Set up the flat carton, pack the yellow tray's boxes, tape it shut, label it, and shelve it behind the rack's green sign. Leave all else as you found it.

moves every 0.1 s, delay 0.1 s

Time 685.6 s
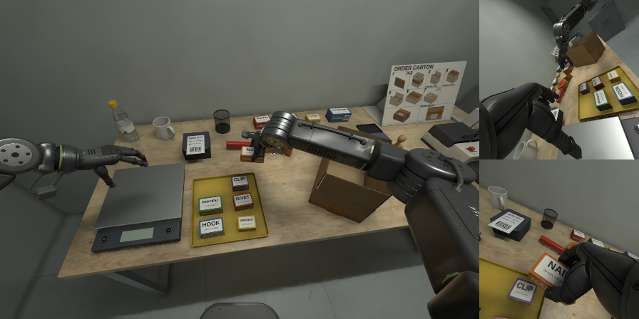C548 R518615362473596493508509599039t512512605i518564605m503564605r490564602l477562592e594569299 L427601327522597515421526444080t512510603i518411604m503410605r490410602l477412586e374564239 E500549

R558474506499508500500
R558476506500508500500
R557481507500508500500
R556486507500508500500e524489481
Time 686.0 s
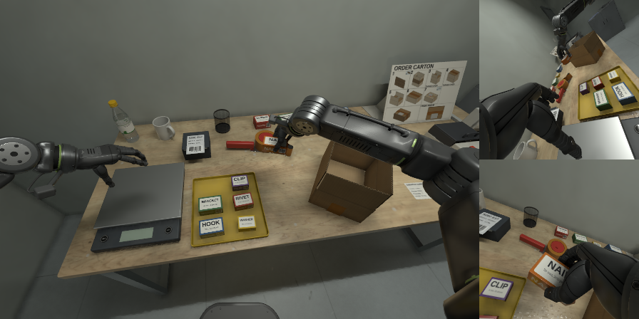C548 R536606364472596495517510598039t513512605i518564605m503564605r490563602l477562592e604564293 L427600327521597515421526444080t512510603i518411604m503410605r490410602l477412586e374564239 E500549

R554491507500507500500
R553493508500507500500
R553495507500506499500
R554496507500506499500
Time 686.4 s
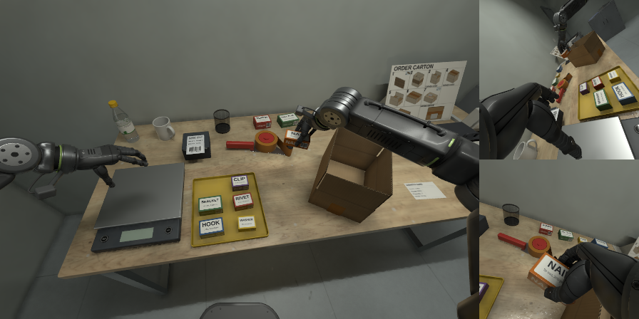C548 R554604367472596497524510596039t513512605i518564605m503564605r490563602l477562592e611562287 L427601327521597515421526444080t513510603i518411604m503410605r490410602l477412586e374564239 E500549

R555496507500506499500
R555496507500506500500
R554497507500506500500e511494487
R553497507500506500500
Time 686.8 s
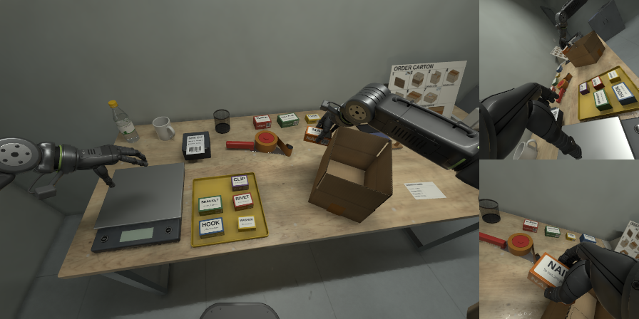C548 R572603370472596498531511595039t513512605i518564605m503564605r490563602l477562592e615561282 L427601327521597515421526444080t512510603i518411604m503410605r490410602l477412586e374564239 E500549

R552496507501507500500
R551496507501507500500
R551496507501506500500
R551497508500506499500
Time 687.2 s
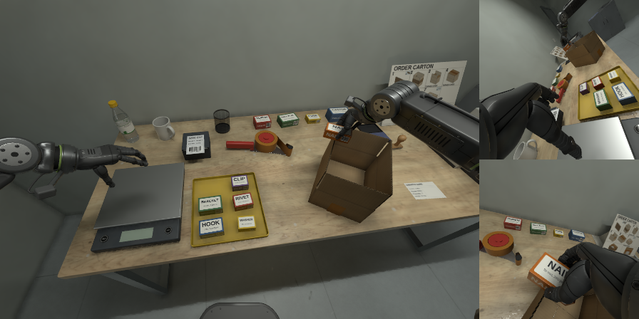C548 R589602373472596501538510592039t513512605i518564605m503564605r490563602l477562592e618560279 L427601327521597515421526444080t512510603i518411604m503410605r490410602l477412586e374564239 E500549

R544498506500505499500
R533499505500504499500
R519500502
R509499501
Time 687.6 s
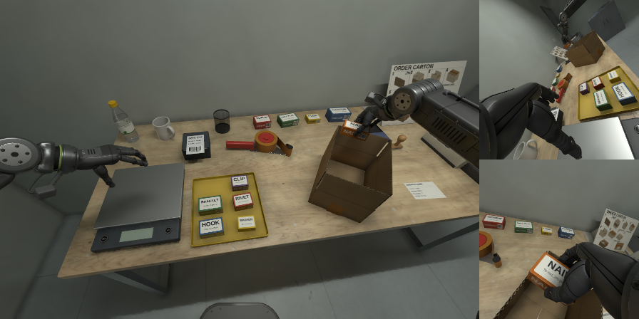C548 R602602376472596502542511590039t513512605i518564605m503564605r490563602l477562592e617560278 L427601327521597515421526444080t513510603i518411604m503410605r490410602l477412586e374564239 E500549

hold
hold
hold
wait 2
R499499498
